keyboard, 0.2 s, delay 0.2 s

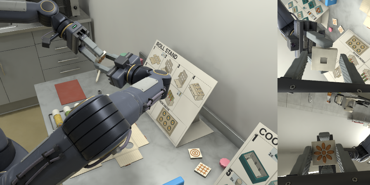R -121 383 723, -78 -1 63, -60 31 -74, 43. L -139 373 729, 75 53 -40, -27 79 54, 58. Base. Camera 1610, 0 58 82, 100 1 0

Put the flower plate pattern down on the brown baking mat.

R> x8 L> x7
